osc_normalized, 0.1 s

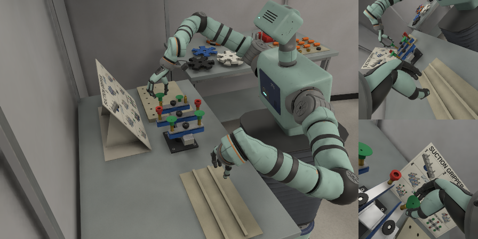R 577 -71 176, -4 1 -100, 98 20 -3, 34, tips 14 13 105, 18 60 105, 3 59 104. L 442 356 139, 1 0 -100, -13 99 0, 36, tips 13 -15 104, 18 -64 105, 3 -63 105. Base. Camera 656 911 750, -13 -80 -58, -98 18 -3

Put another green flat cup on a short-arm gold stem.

[0.000, 0.001, -0.008, 0.000, 0.000, 0.000, 0.52, 0.000, 0.000, 0.000, 0.000, 0.000, 0.000, 0.000, 0.000, 0.000, 0.000, 0.000, 0.000, 0.000, 0.000, 0.000, 0.11, 0.000, 0.000, 0.000, 0.000, 0.000, 0.000, 0.000, 0.000, 0.000, 0.000, 0.000, 0.000]
